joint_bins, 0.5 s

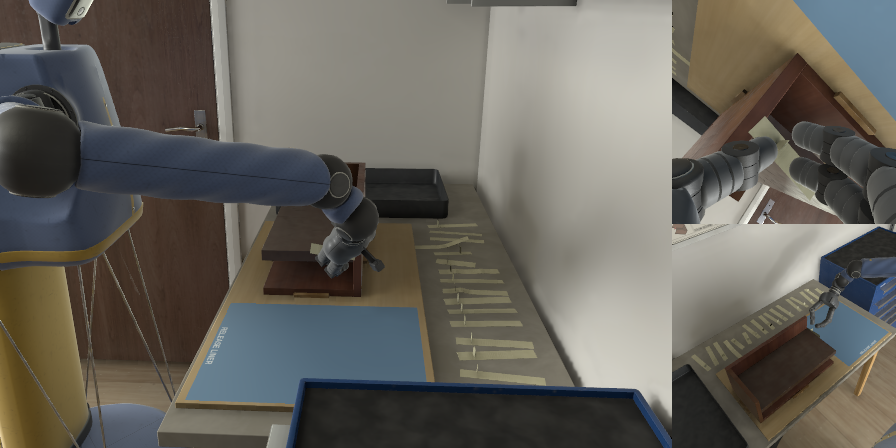R joints 107 60 -118 100 -38 49 -76, 751 -247 137, -11 80 -59, -75 -46 -48, 10, tips 0 -17 176, 15 16 178, -15 16 178. Torso joints 610. Base. Camera 815 -1462 649, -6 94 -34, 100 7 0

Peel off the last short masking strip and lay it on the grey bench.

123 124 127 131 137 121 133 17 128 128 128 128 128 128 128 128 128 130 128 128 128
